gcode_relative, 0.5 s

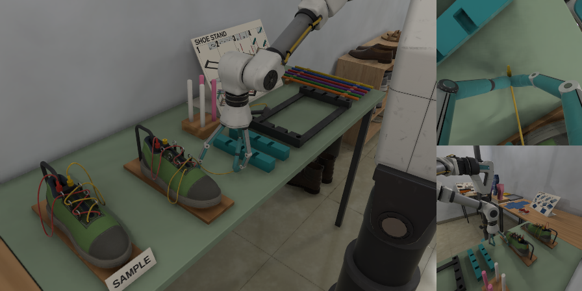R 434 -177 830, -1 1 -100, -31 95 1, 64, tips 0 -3 199, 5 4 199, -93 53 196. Camera -10 487 1419, 51 -67 -54, -80 -61 1

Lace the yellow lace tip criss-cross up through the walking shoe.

G91 G1 X7.0 Y-6.5 Z68.3 A-0.3 B-0.5 C1.5 S63.5
